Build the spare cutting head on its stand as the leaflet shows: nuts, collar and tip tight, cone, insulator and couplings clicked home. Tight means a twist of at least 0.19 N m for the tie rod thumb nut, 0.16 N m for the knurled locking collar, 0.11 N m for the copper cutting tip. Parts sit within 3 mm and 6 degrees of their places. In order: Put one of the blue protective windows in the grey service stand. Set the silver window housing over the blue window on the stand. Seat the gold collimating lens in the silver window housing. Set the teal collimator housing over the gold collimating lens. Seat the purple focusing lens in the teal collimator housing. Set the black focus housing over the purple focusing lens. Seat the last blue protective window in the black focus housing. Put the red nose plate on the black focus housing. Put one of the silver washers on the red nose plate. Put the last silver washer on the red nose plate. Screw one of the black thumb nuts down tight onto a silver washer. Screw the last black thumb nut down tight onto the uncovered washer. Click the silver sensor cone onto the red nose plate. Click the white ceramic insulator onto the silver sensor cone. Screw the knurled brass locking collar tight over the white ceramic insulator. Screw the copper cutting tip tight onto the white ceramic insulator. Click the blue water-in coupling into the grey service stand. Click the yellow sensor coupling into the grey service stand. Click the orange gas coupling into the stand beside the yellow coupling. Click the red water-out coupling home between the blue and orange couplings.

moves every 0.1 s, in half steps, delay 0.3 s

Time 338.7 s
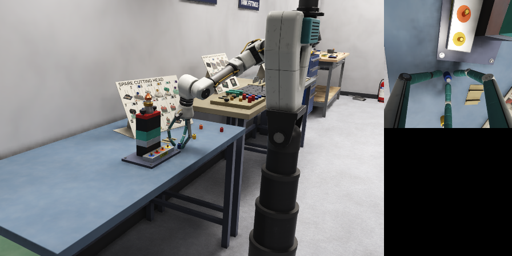C517 R489631619487598517439479576029t500479700i518511700m482511699e576527641

Rt500505500i495498500m504498500
Rt500505500i495498500m504498500
Rt500502499i498499499m501499499
Rt500509496i489493495m511493495
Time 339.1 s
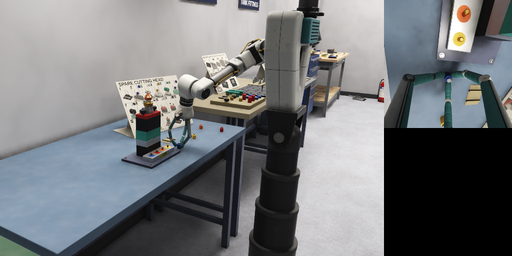C517 R488631619487598517439479576017t500486700i513507700m487508699e576527641

Rt500516493i480487490m520488491
Rt500520492i474485488m526485488
Ri475485488
hold
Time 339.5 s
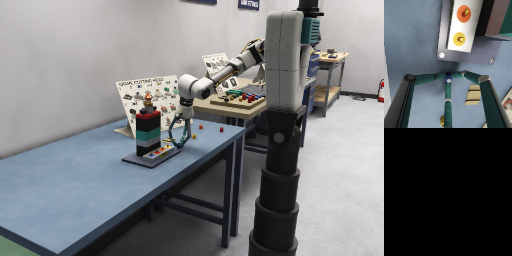C517 R488631619487598517439479576013t500488699i511507699m488507699e576527641

hold
R500476491500498500500e502482506
R500454480500496500500
R498436455500490500500
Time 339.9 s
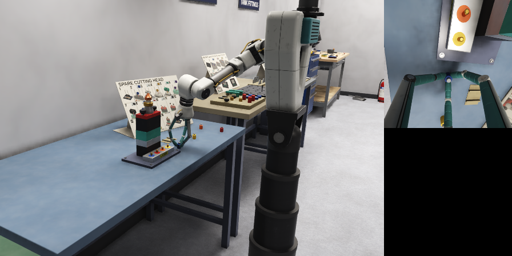C517 R488631619487598517439479576012t500489698i511506699m489507699e576527641

R492430427499484498500
R479434400497478497500
R463442385497474497500
R448456379498474496500e417490479
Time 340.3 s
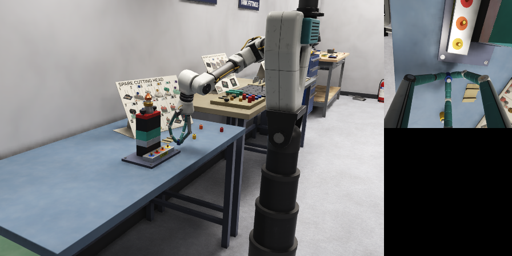C517 R488625616486598516437479574012t500489698i511506699m489507699e576524642

R436466377499474498500e401494468
R427476381499474498500e393498459
R421486388499474498500e397504453
R422498405499476498500e408506453
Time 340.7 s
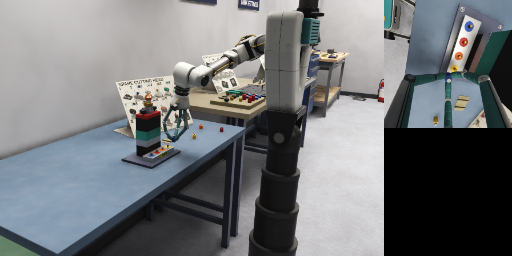C517 R482616598485598513427481565012t500489698i511506699m489507699e566522640

R427506422497480499500
R440516443497484499500
R454520459498488501500
R472516475500492500500i474486488m525486489
